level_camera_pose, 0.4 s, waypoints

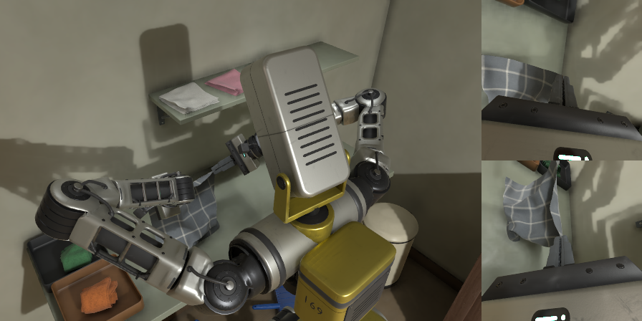R -73 740 938, -83 56 -3, -51 -73 45, 2. L -250 741 799, -53 66 54, -32 -74 59, 2. Base. Camera 917, 0 60 80, 100 0 0
R482685484417556497449427545002 L437685450447566554468426559002 B500500500

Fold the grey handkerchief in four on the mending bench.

R475690493417556501450426544005 L431690458446561557471422556000
